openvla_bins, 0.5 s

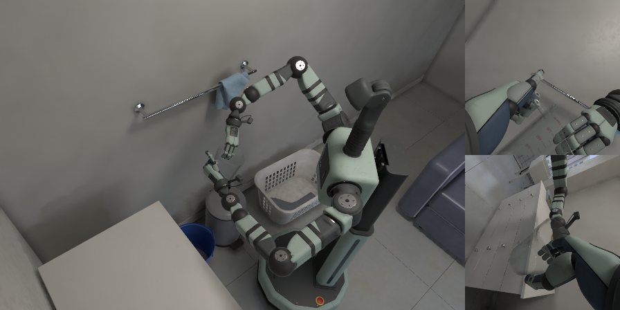R -24 -9 1489, -41 72 56, 16 67 -73, 42, tips 13 11 104, 17 65 105, 3 66 105, -10 66 102. L -68 3 1409, 15 -75 64, 94 32 16, 0, tips 55 -80 67, 19 -34 51, 4 -38 48, -10 -36 43. Camera 2191, 8 -66 -75

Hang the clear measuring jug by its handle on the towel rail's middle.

128 129 128 128 128 128 81 128 133 128 128 122 128 128 122 128 128 123 128 128 128 128 128 128 128 0 128 128 128 128 128 128 128 128 128 128 128 128
